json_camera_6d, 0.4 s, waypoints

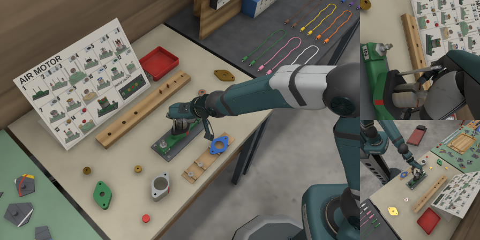R 6 -3 1053, 6 23 97, -97 -19 11, 32, tips 15 14 124, 15 79 125, 7 44 72. Base. Camera 964, 0 -58 -82
{"arm": {"position": [0.006, -0.003, 1.053], "rotation": [-0.214, 0.953, -0.216, -0.975, -0.194, 0.109], "gripper": 0.032, "thumb": [0.015, 0.014, 0.124], "index": [0.015, 0.079, 0.125], "middle": [0.007, 0.044, 0.072]}, "base": [0.000, 0.000, 0.000]}

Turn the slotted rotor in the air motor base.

{"arm": {"position": [0.006, -0.005, 1.054], "rotation": [-0.601, 0.679, -0.422, -0.799, -0.506, 0.324], "gripper": 0.032, "thumb": [0.015, 0.015, 0.124], "index": [0.015, 0.080, 0.125], "middle": [0.007, 0.044, 0.074]}, "base": [0.000, 0.000, 0.000]}
